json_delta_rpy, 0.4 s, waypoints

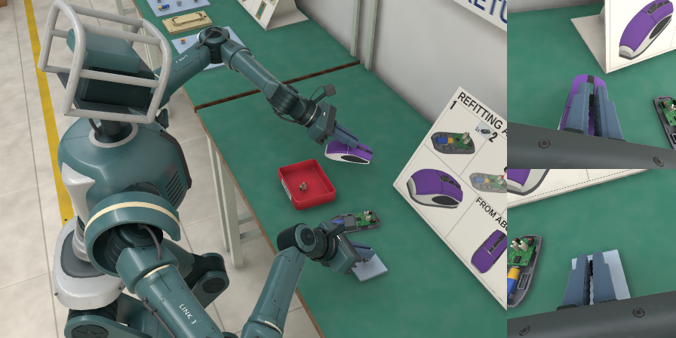R 526 -210 53, 80 17 -58, 20 -98 0, 6. L 591 100 110, 78 -32 -55, -39 -92 -1, 8. Base. Camera 210 -899 978, 9 74 -67, 98 -17 -6

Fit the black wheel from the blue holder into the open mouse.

{"right": {"position": {"x": -1.0, "y": 24.4, "z": 40.3}, "rotation": {"roll": -0.4, "pitch": -0.2, "yaw": -6.1}, "grip": 0.00}, "left": {"position": {"x": -0.1, "y": 0.1, "z": 0.1}, "grip": 0.00}, "base": {"forward": 0.0, "left": -0.1, "turn_left": 0.0}}
